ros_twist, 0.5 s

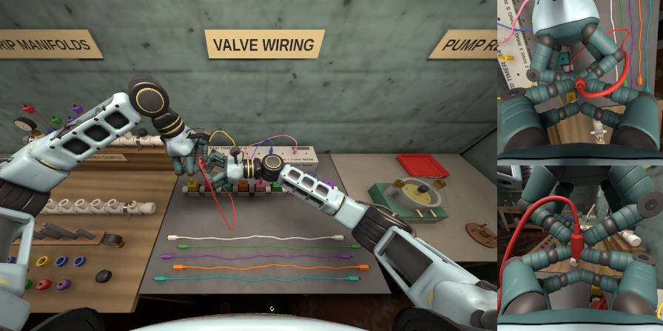R 450 149 203, -5 100 1, 100 5 4, 5, tips 19 -13 108, 19 8 102, -19 5 107, -19 -4 106. L 451 143 220, -1 -25 -97, -98 17 -4, 12, tips 19 14 109, 19 -14 110, -19 -7 109, -19 8 109. Base. Head 0 49. Camera 132 1 590, 66 0 -75, 0 -100 0

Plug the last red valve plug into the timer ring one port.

right_twist: {linear: {x: 0.000, y: 0.000, z: 0.000}, angular: {x: 0.00, y: 0.00, z: 0.00}}
right_gripper: {position: 0.000}
right_thumb: {thumb_x: 0.000, thumb_y: 0.000, thumb_z: 0.000}
right_index: {index_x: 0.000, index_y: 0.000, index_z: 0.000}
right_middle: {middle_x: 0.000, middle_y: 0.000, middle_z: 0.000}
right_ring: {ring_x: 0.000, ring_y: 0.000, ring_z: 0.000}
left_twist: {linear: {x: 0.000, y: 0.000, z: 0.000}, angular: {x: 0.00, y: 0.00, z: 0.00}}
left_gripper: {position: 0.000}
left_thumb: {thumb_x: 0.000, thumb_y: -0.036, thumb_z: -0.034}
left_index: {index_x: 0.000, index_y: 0.053, index_z: -0.053}
left_middle: {middle_x: 0.000, middle_y: 0.043, middle_z: -0.054}
left_ring: {ring_x: 0.000, ring_y: -0.042, ring_z: -0.052}
cmd_vel: {linear: {x: 0.000, y: 0.000}, angular: {z: 0.000}}
head: {pan: 0.00, tilt: 0.00}
